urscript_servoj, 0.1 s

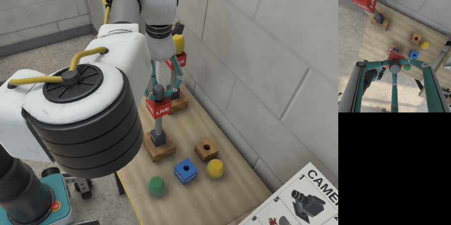R joints 108 44 -106 116 99 -81 163, 530 -156 290, 0 0 -100, -7 -100 0, 28, tips 0 -20 198, 19 10 199, -18 10 199. Torso joints 405. Camera 305 -649 864, 30 56 -77, 90 -43 3
servoj([1.8804, 0.7730, -1.8483, 2.0285, 1.7269, -1.4174, 2.8519])
rq_move(214)
set_thumb([0.000, -0.020, 0.198])
set_index([0.019, 0.010, 0.199])
set_middle([-0.018, 0.010, 0.199])
set_torso([0.405])

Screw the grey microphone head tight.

servoj([1.8814, 0.7741, -1.8474, 2.0301, 1.7279, -1.4173, 2.8518])
rq_move(236)
set_thumb([0.000, -0.014, 0.197])
set_index([0.009, 0.006, 0.196])
set_middle([-0.009, 0.004, 0.196])
